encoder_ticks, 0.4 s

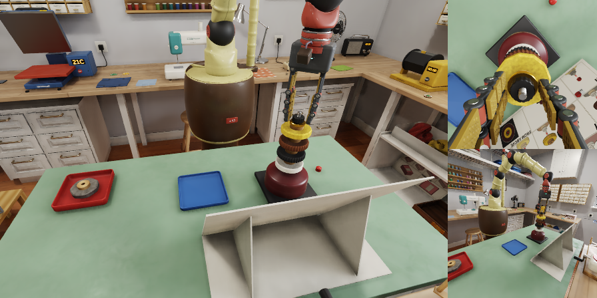R joints 0 22 22 76 0 59 -132, 684 2 269, 0 0 -100, 74 68 0, 42. Torso joints 256. Base. Camera 1150 -380 547, -77 28 -57, 33 94 0
2046,2303,2296,2918,2045,2721,544,42,256,0,0,2048

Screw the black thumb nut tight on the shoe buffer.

2048,2303,2295,2917,2051,2722,452,2,256,0,0,2048
